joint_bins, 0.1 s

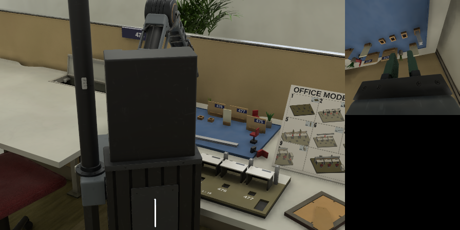R joints 25 38 92 -10 37 28, 546 -248 158, 17 -19 -97, 72 69 -1, 24. Torso joints 489. Base. Camera -1267 136 812, 91 -16 -39, -17 -99 0

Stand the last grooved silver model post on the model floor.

124 137 117 126 129 129 65 128 128 128 128
